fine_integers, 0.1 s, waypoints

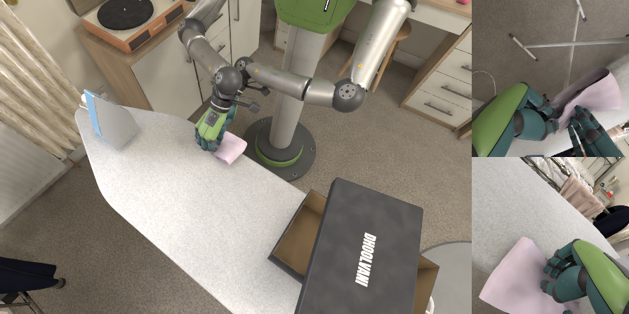R 592 -59 895, -1 -1 -100, 99 -11 -1, 10, tips 15 34 124, 21 60 125, 4 59 125, -13 60 122, -27 62 110. L 538 -99 896, 99 -11 -1, 2 2 100, 0, tips 14 -39 125, 22 -50 126, 4 -49 126, -13 -47 122, -27 -49 109. Camera 900 217 1588, -39 -25 -89, -51 86 -2
59167,-5905,89482,-23371,-20959,173,1008,1511,3429,12443,2082,5959,12489,408,5914,12502,-1265,5992,12177,-2714,6235,10953,53833,-9910,89556,12544,11506,11067,0,1388,-3865,12508,2215,-4980,12552,360,-4923,12551,-1254,-4668,12171,-2727,-4940,10944

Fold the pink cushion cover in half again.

59152,-5905,89407,-23365,-20956,180,954,1532,3439,12444,2079,5949,12484,407,5926,12460,-1267,5986,12179,-2749,6315,10953,53851,-9956,89558,12470,11554,10999,52,1647,-5714,11839,2026,-3985,12116,430,-4422,12306,-1254,-4740,12170,-2733,-4935,10945
